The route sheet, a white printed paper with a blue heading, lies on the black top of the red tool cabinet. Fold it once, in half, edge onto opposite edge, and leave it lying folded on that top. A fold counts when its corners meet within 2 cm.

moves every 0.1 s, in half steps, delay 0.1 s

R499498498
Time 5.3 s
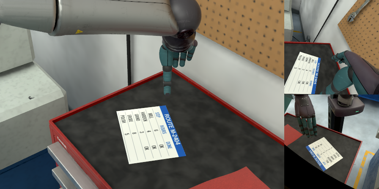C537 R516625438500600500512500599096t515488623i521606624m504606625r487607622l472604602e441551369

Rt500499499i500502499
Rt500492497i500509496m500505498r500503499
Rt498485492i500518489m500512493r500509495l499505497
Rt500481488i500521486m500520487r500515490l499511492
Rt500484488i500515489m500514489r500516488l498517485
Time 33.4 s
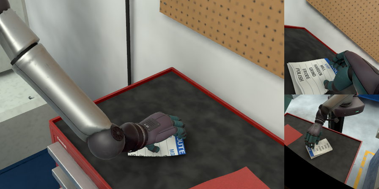C537 R514671433532589531565455561047t515517625i521579625m504578625r487579622l472581609e423578424

Rt499483499i500498500m500498500r500498500l500499500e459610570
R499514494500512500500t500495500l500498500e447604557
R500514492500526500500t500498500i500496500m500496500r500496500l500496500e433578538
R500514492500538498500t500499500e426546515
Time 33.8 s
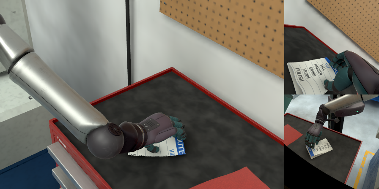C537 R514671432533590530568456559043t516519624i521577625m504577625r487578622l472580609e415594435

R500512492500544498500t500496501i500499500m499500500r500495500l500496500e421524502
R500512490500546498500t500501501i500498500m500499500r500494500l500494500e422524498
R502510490500546498500t500505500i500495499m500497499r500495500e419538501
R504510493498546500500t499496501i500499500m500499500r500499500l501500500e426538499
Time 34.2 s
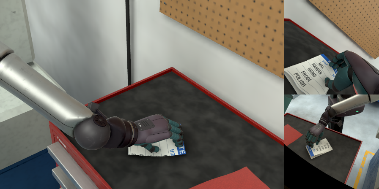C537 R514672431539590521580456540034t516525623i521574625m504575625r487571622l472573609e403598436

R506506493497546503500t499490501i500504500m500503500r500506500l500506500e440522494
R506504493497546505500t499486502e460498486
R508504492499546506500t499485502e481478483
R506504493499536506500t498484502e493476486
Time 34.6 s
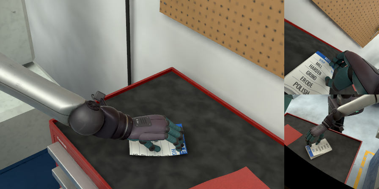C537 R515672430541591509589458518036t516526623i521576625m504576625r487576622l472578609e393601434

Rt498483502e499486494
Rt497482501
R501508496498502500500t497482501
Rt497482501
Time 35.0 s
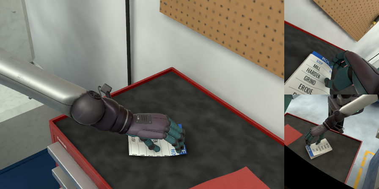C537 R515672429540592504591460506040t516522624i521577625m504577625r487577622l472578609e392596432

Rt497482501
R503514497498500510500
R505518495496500524500t497482500
R509522496494500535500t497481500
R510524494495500540500t497479500
